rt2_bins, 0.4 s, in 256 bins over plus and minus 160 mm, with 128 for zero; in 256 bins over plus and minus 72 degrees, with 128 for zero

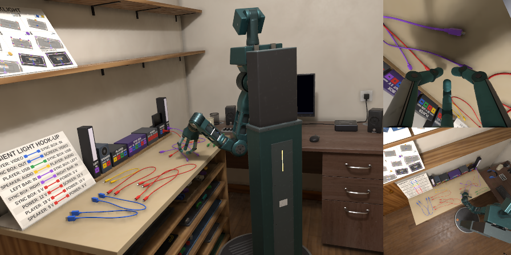R 281 302 874, 37 26 -89, -85 48 -21, 21, tips 0 -18 152, 17 10 153, -16 10 153. Base. Camera -1304 861 1426, 90 -35 -25, -38 -92 -9

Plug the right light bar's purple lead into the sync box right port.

0 147 132 147 183 145 110 219 128 128 128 127 128 128 128 128 128 128 128 128
